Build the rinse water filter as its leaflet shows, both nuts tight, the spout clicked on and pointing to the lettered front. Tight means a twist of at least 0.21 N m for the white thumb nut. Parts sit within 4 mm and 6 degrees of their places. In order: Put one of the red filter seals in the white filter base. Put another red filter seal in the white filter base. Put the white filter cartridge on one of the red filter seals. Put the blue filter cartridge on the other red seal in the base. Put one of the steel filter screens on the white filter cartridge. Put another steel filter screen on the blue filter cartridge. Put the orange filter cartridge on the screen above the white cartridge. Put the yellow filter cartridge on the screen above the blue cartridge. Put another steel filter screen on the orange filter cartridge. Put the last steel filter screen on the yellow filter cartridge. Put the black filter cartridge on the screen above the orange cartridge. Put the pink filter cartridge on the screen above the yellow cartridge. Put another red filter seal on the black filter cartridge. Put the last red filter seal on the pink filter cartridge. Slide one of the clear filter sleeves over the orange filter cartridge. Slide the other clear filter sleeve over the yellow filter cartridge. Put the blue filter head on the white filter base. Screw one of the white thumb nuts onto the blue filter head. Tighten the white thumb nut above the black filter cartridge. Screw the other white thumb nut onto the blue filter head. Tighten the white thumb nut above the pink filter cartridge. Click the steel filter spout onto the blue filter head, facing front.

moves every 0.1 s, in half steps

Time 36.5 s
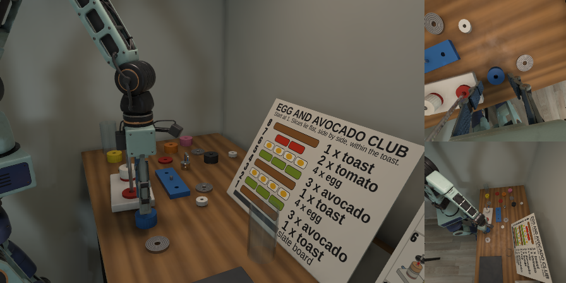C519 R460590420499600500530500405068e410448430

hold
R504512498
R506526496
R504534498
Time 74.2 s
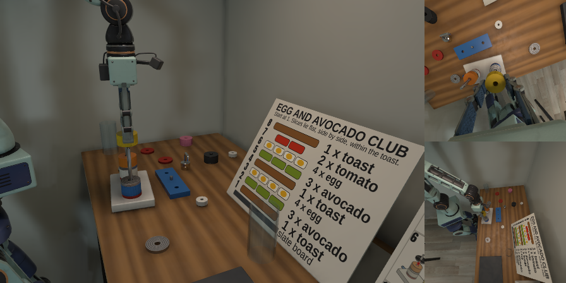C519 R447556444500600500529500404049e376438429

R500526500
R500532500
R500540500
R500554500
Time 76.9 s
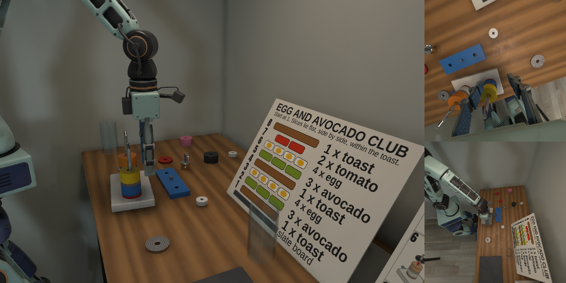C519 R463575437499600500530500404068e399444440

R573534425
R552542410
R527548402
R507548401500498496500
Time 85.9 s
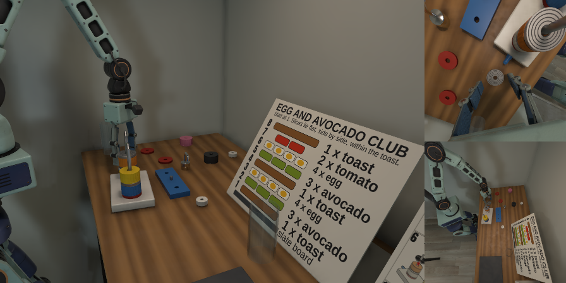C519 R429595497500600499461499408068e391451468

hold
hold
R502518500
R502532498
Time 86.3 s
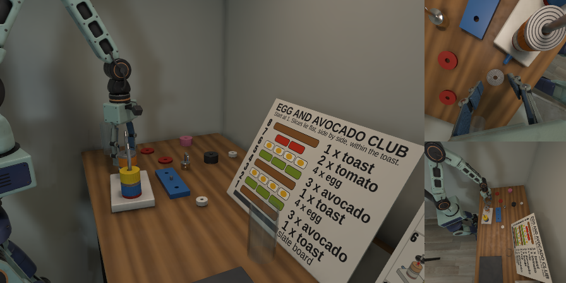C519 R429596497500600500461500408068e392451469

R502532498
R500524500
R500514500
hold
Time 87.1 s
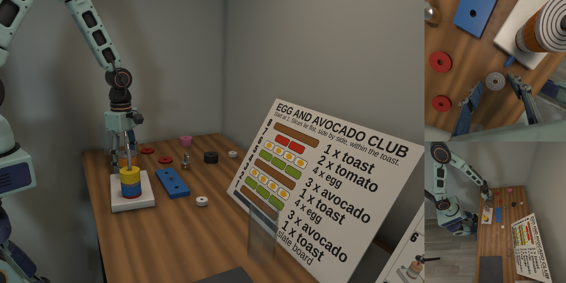C519 R429601497500600500462500408068e395454471

hold
hold
hold
hold
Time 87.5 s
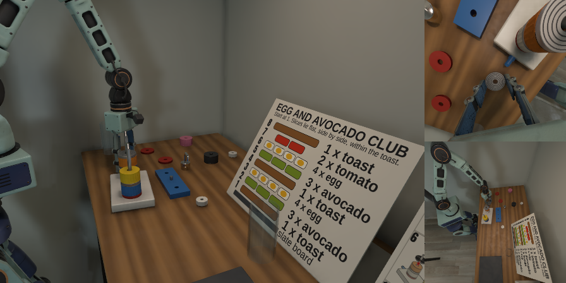C519 R429601497500600500462500407050e395454471

hold
hold
R506480498
R514458493
R527436486502496502500
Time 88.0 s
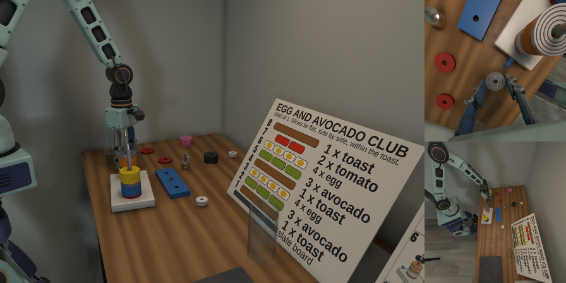C519 R430597496500600500462500407050e393452469

R542420477500490500500
R550406468500486500500
R552404464500484500500
R557412452498478502500
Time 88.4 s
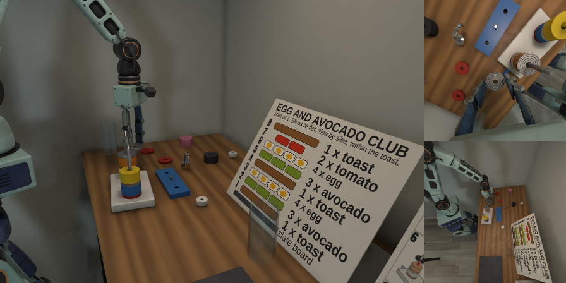C519 R441577490500600501471501404050e389445455

R560424436498468502500
R554438416500460500500
R541446401500454500500
R519454394498454500500
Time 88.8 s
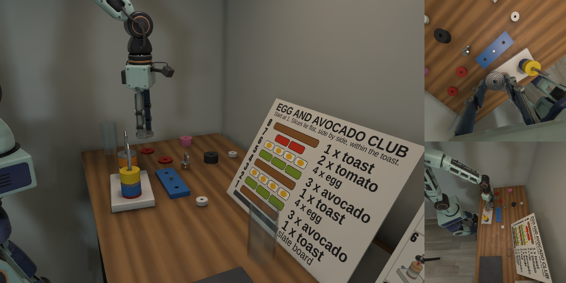C519 R452562472499600501500501400050e387441443

R498460394498458500500
R481472399498466500500
R474484410498474500500
R473496434498484500500
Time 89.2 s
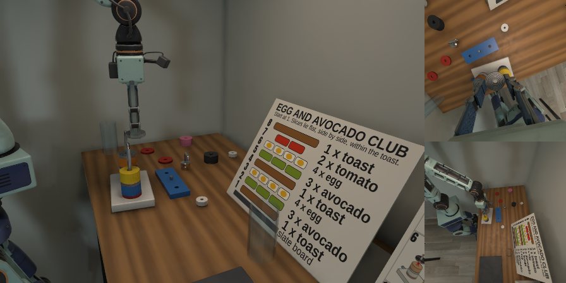C519 R450556450500600501526501404050e378438431

R479500455498492500500
R488502479498496500500
hold
R500500500
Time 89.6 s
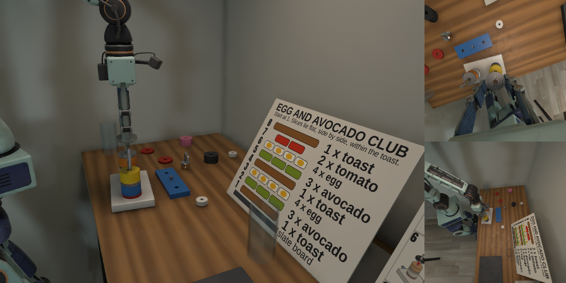C519 R447556444500600500531500405050e375437428

R500500500
hold
R502506498
R502512498
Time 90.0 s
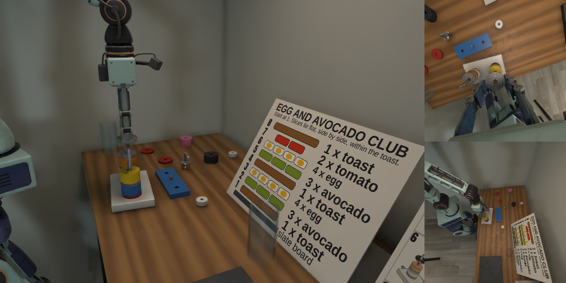C519 R447557444500600500531500405050e375438428

R502516498
R500518500
R500522500
R500528500
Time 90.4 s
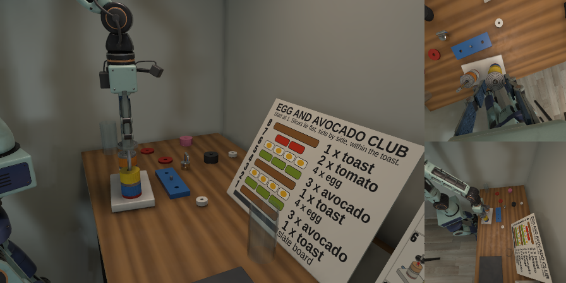C519 R447561443500600500531500405050e378438430

R498536500
R500542500
R500550500
R500554502
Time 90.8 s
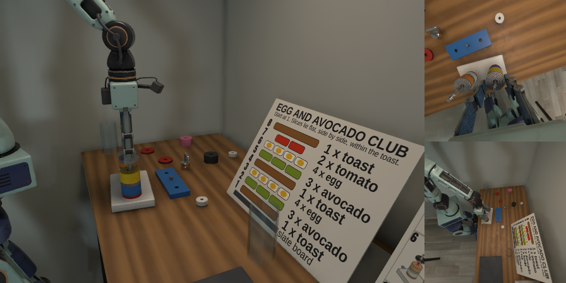C519 R447571444499600500531500405050e384439434

R500544500
R498530500
R498514500
hold
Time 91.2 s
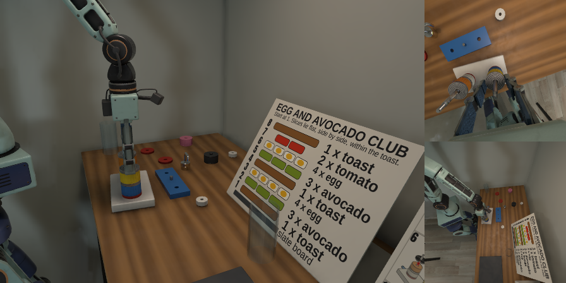C519 R447577444500600500531500405050e389441438

hold
R500502500500500502518
hold
hold
hold
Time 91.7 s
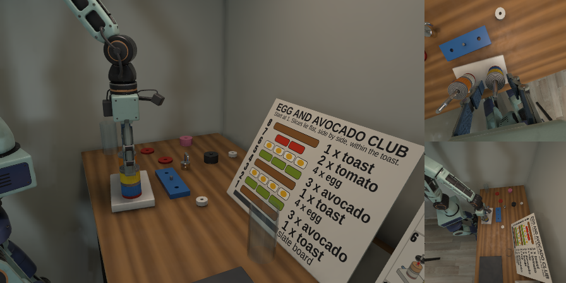C519 R447577444499600500531500405068e390441438

hold
hold
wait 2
R515486511
R534474524
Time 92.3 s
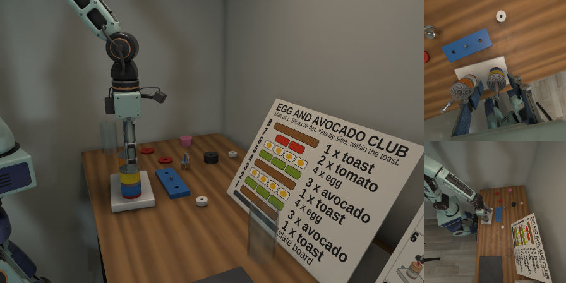C519 R449575445499600500530500405068e390441438

R557480546
R579494565
R592508580
R592516588
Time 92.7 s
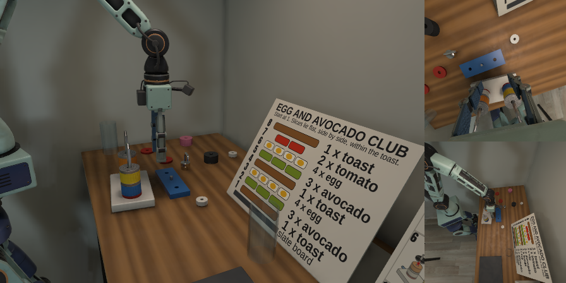C519 R467574461498600499530500405068e400446446

R587518594502500498500
R581518598
R578520605
R574522607
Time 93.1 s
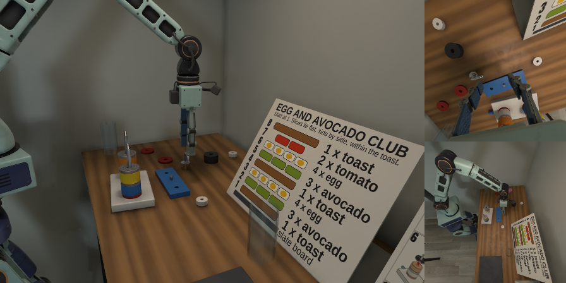C519 R484579483498600500530500405068e414458459

R568522611
R560522614
R550530607500500496500
R541536595
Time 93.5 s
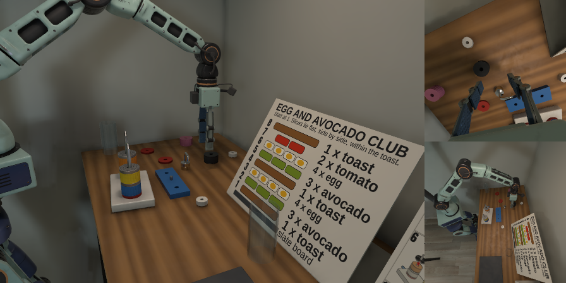C519 R496585507499600499530499405068e424475472

R529534570
R517528547
R508516524
hold
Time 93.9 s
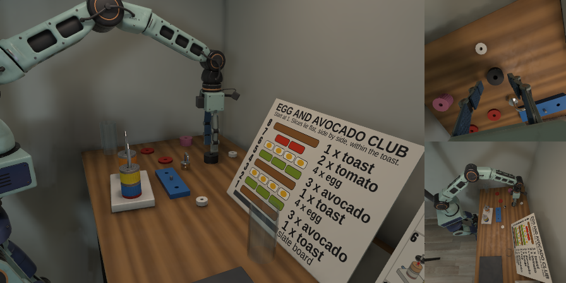C519 R499590516499600499530499405068e428486478

hold
hold
R502512498
R504528500
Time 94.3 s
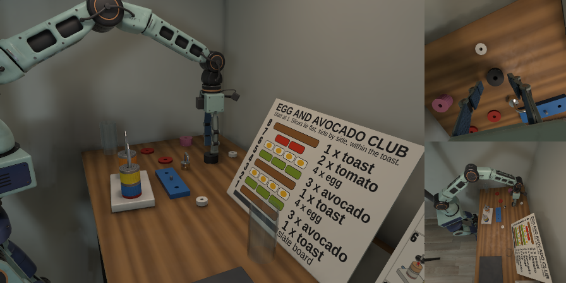C519 R499592516500600500530500405068e428486478

R502536500
R500534500
R500528500
R500518500
